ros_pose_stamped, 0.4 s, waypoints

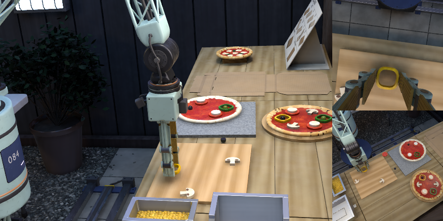R 662 -20 53, 0 0 -100, 0 100 0, 56. Camera 973 -1309 780, -22 90 -39, 98 20 -8
pose: {position: {x: 0.6619, y: -0.0198, z: 0.0529}, orientation: {x: -0.001, y: -1.000, z: 0.001, w: 0.001}}
gripper: {position: 0.0564}

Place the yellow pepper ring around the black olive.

pose: {position: {x: 0.6608, y: 0.0268, z: 0.0965}, orientation: {x: 0.044, y: -0.999, z: 0.001, w: -0.001}}
gripper: {position: 0.0536}
